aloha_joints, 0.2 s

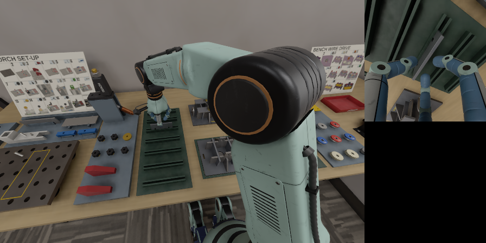R joints -29 21 83 -7 67 32, 458 250 82, 0 -1 -100, 100 -1 0, 30, tips 0 -23 146, 20 12 147, -20 12 147. Torso joints 146. Base. Camera 60 199 536, 64 -9 -77, -14 -99 0
[-0.514, 0.360, 1.450, -0.114, 1.163, 0.560, 0.21, 0.000, -0.023, 0.146, 0.020, 0.012, 0.147, -0.020, 0.012, 0.147, 0.146, 0.000, 0.000, 0.000]

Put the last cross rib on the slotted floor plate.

[-0.511, 0.374, 1.466, -0.114, 1.133, 0.559, 0.18, 0.000, -0.019, 0.146, 0.017, 0.010, 0.147, -0.017, 0.010, 0.147, 0.146, 0.000, 0.000, 0.000]
